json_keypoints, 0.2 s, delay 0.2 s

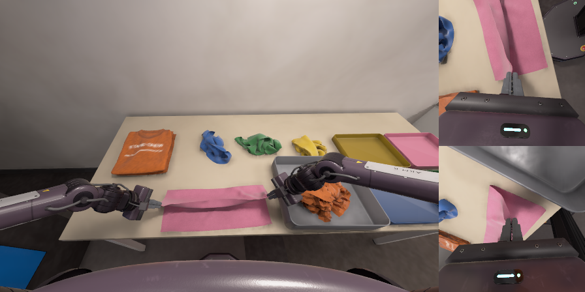R 393 -218 113, 9 35 -93, -86 -45 -25, 2. L 358 255 107, 22 -40 -89, -89 30 -35, 1. Base. Head 0 50. Camera 131 0 758, 64 0 -77, 0 -100 0
{"right": {"points": [382.4, -260.4, 224.5, 402.7, -213.3, 115.5, 383.9, -223.1, 110.0]}, "left": {"points": [331.8, 302.8, 213.4, 348.9, 257.9, 103.0, 368.0, 251.5, 110.6]}, "base": [0.0, 0.0, 0.000], "head": [0.000, 0.874]}

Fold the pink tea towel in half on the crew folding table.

{"right": {"points": [349.4, -243.8, 196.6, 366.4, -210.5, 82.1, 351.0, -222.7, 78.0]}, "left": {"points": [291.4, 289.9, 186.6, 310.8, 256.9, 72.5, 327.1, 247.7, 79.6]}, "base": [0.1, 0.0, 0.000]}
